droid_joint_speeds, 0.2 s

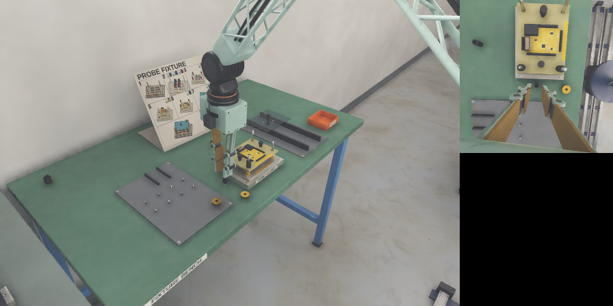R joints 5 47 95 0 39 -89, 859 -70 68, 0 0 -100, -100 9 0, 29. Torso joints 155. Base. Camera 277 534 710, 55 -60 -57, -73 -68 1

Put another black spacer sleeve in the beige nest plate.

[0.00, 0.02, 0.00, 0.00, -0.02, 0.00, 0.84, 0.000, 0.000, 0.000, 0.00]
